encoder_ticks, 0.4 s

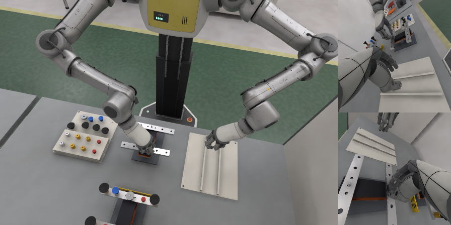R joints 58 38 -78 102 54 -43 18, 608 1 103, -1 -2 -100, 44 90 -2, 20, tips 15 31 134, 27 68 136, 7 66 134, -11 45 62. L joints 34 73 -53 116 87 -44 -27, 540 295 133, 0 0 -100, -37 93 0, 40, tips 14 -23 134, 26 -79 135, 7 -79 135, -11 -43 71. Torso joints 890. Base. Camera 968 138 860, -59 -8 -80, -20 98 5
2710,2479,1156,3206,2661,1554,2252,20,15,31,134,27,68,136,7,66,134,-11,45,62,2440,2876,1446,3371,3033,1551,1741,40,14,-23,134,26,-79,135,7,-79,135,-11,-43,71,890,0,0,2048

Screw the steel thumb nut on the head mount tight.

2560,2358,1266,3236,2244,1190,2817,5,17,52,128,24,56,132,6,59,131,-11,46,60,2439,2876,1447,3370,3034,1551,1739,40,14,-23,134,26,-79,135,7,-79,135,-11,-43,71,891,0,0,2048
